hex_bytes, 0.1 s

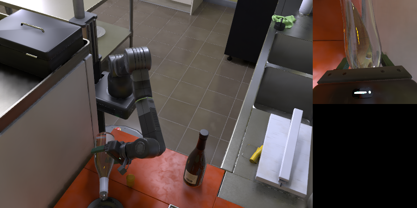R -157 1015 775, -79 57 23, -59 -81 -2, 79. Camera 1106, 4 68 74, 100 -7 0

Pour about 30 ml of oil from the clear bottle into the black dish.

7FF7F48097F07DE7D85EB
